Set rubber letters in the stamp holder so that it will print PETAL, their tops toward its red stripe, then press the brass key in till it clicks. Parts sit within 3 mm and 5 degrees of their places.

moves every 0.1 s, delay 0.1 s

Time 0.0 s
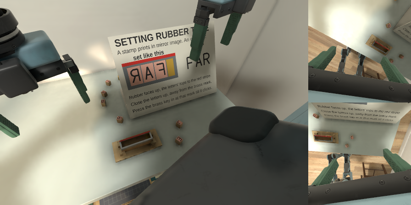C548 R534540330500600500578500563110e608492306 L454551290500600500578500563110e404526239 E461548

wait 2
R502501501500502500500
R505503503500505500500
R509506504500508501500
R512508505500511501500
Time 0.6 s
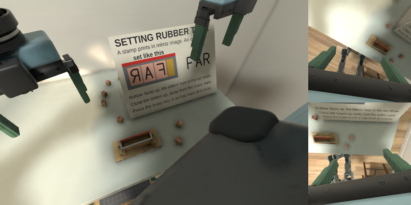C548 R537542331499600500582501558110e610494306 L454551290500600500578500563110e404526239 E461548

R514510506499513501500
R515512507499516501500
R517516507499518501500
R517519506498519501500
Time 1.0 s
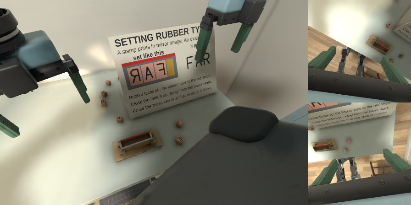C548 R543547334497600499593503537110e616501306 L454551290500600500578500563110e404526239 E461548

R516522506498521501500e515526502
R514525505497522501500e514530504
R511528503496522501500e513531504
R507530501496522501500e509532506
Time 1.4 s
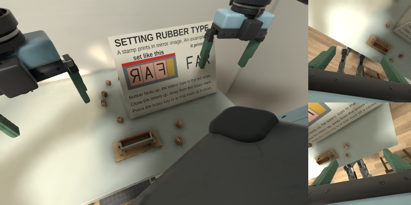C548 R549558336494600495600506505110e622513307 L454551290500600500578500563110e404526239 E461548

R502531499496521500500e507533508
R498532497496520500500e503534510
R494532496496519499500e500535512
R489530494497518498500e495533515
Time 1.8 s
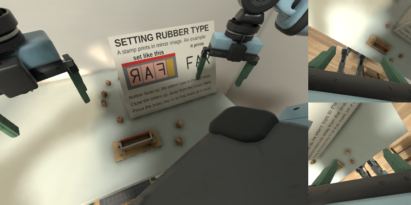C548 R549572335492599491597505474110e624528311 L454551290500600500578500563110e404526239 E461548

R485529493497517498500e492533517
R482526492498515498500
R480524491499513498500
R480522490500512497500
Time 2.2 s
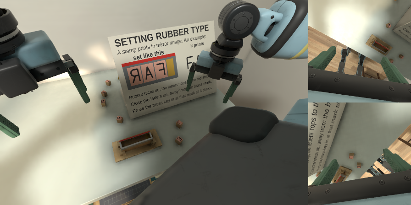C548 R541583331493599490588501453110e619540318 L454551290500600500578500563110e404526239 E461548

R479518490501511497500e481520518
R479515490501510497500e480510517
R479512491502509498500e482507515
R481511491503508498500e482507514
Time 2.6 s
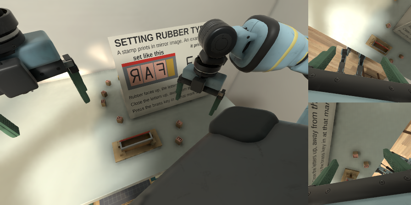C548 R532590327496600493580499440110e610547326 L454552290500600500578500563110e404526239 E461548

R484509492503507498500e481505513
R487507493503505498500e483503511
R489505495503504498500e487503509
R491504496503504499500e487500507
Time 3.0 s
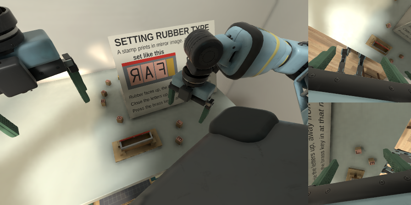C548 R526593324499600498574499433110e603549331 L454551290500600500578500563110e404526239 E461548

R493503496502503499500e490500506
R495502497e494500504
R497501499501501500500
hold
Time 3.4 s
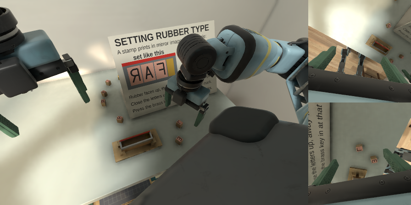C548 R524594323500600500572500431110e600549332 L454551290500600500578500563110e404526239 E461548

hold
R500506499500500500460
R500511499500500500460
R500515499500500500460
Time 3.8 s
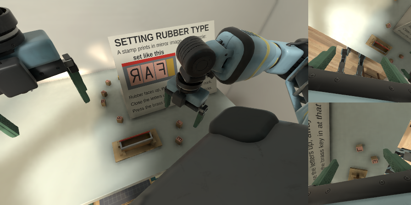C548 R524597323500600500572500431096e600550332 L454551290500600500578500563110e404526239 E461548

R500518499500501500460
R500519499500501500460
R500517500500500500471
R500513500
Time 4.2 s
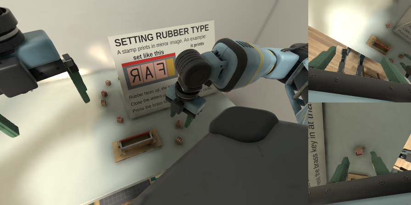C548 R524604323500600500571500430039e600552332 L454551290500600500578500563110e404526239 E461548

R500510500
R500508500
R500508500500500500490
R500507500
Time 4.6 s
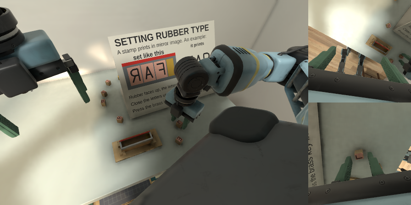C548 R524608323500600500572500430028e600553332 L454551290500600500578500563110e404526239 E461548

R500504500
R500502500
hold
hold
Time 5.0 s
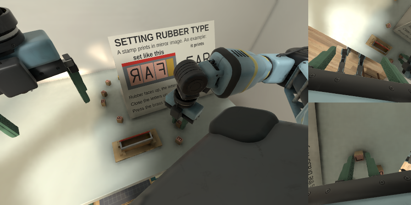C548 R524609323500600500572500430028e600554331 L454551290500600500578500563110e404526239 E461548

R500500500500500500472
hold
hold
hold
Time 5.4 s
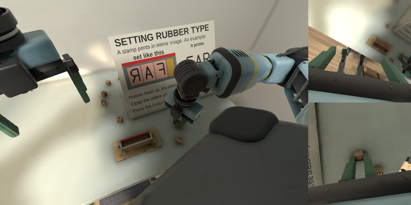C548 R524610323500600500572500430019e600554331 L454551290500600500578500563110e404526239 E461548

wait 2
R500489500 L494503487e488494486
R500479500500498500500 L487506471e477486471
R497475499500492500500 L480509455e468478453
R493478496500483500500 L476512446e467477442
